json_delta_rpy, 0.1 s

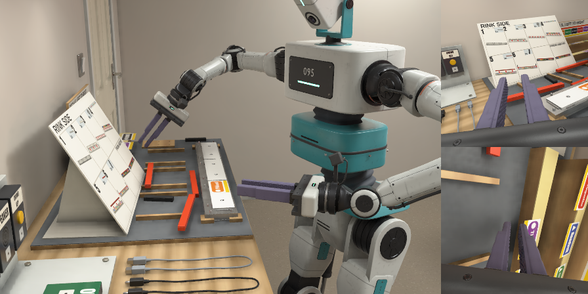R 487 -446 76, 59 -23 -77, 72 -28 63, 14. L 465 213 130, 70 -72 0, -72 -70 0, 24. Base. Camera 972 1128 531, -42 -86 -28, -90 44 -1

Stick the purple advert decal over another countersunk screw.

{"right": {"position": {"x": 2.6, "y": -10.4, "z": -0.1}, "rotation": {"roll": -0.5, "pitch": -1.4, "yaw": -0.1}}}
